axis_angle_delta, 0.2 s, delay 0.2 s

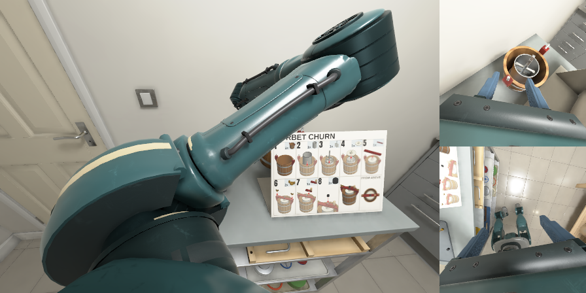R 336 -105 376, 0 0 -100, 0 -100 0, 110. L 506 508 239, 71 17 -68, 25 -97 1, 56. Base. Head 62 35. Camera 70 78 513, 39 73 -57, 88 -47 0

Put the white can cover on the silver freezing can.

right position: 0.0 0.0 0.0
left position: -9.9 3.8 -4.0; rotation: -0.20 0.44 0.88 24.4
base: 0.0 0.0 0.0
